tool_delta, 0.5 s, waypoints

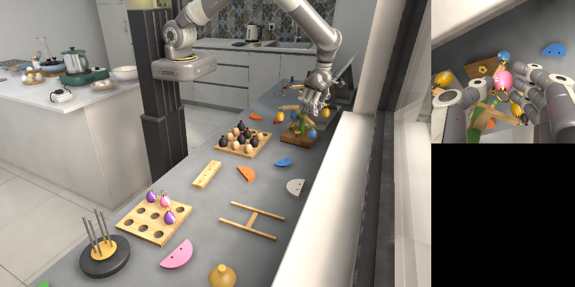R 413 445 1109, -4 100 6, -83 0 -56, 31, tips 0 -28 175, 30 25 178, 0 27 178, -30 25 178. Base. Camera 1451, -2 48 88, 100 3 0

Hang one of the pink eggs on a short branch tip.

R497498502500500500486t500502499i500499499m500497499r500499499 B500500500
